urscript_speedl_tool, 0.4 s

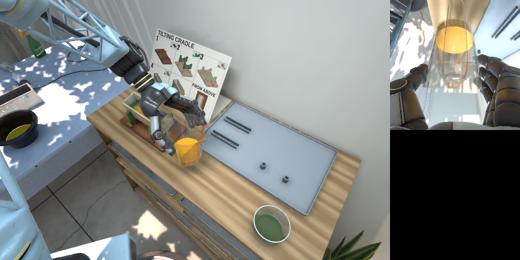R -54 533 421, 55 73 -39, 58 -1 81, 109, tips 0 -71 176, 30 56 178, 0 62 178, -30 59 178. Base. Camera 756, -3 78 63, 100 4 0

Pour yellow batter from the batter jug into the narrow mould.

speedl(in_tool([0.063, -0.020, 0.127, 0.01, -0.05, -0.01]), a=5)
rq_move(97)
set_thumb([0.000, 0.000, 0.000])
set_index([0.000, 0.000, 0.000])
set_middle([0.000, 0.000, 0.000])
set_ring([0.000, 0.000, 0.000])
set_base([0.000, 0.000, 0.000])
